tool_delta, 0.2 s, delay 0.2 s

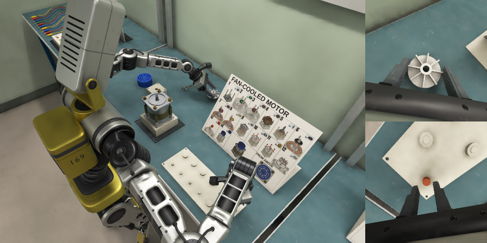R 182 812 373, 0 100 0, -20 0 98, 28. L 163 820 987, 70 71 -12, -17 0 -99, 67. Base. Camera 863, 0 73 68, 100 0 0

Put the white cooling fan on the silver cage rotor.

R500500500 L500558415486496515492 B500500500
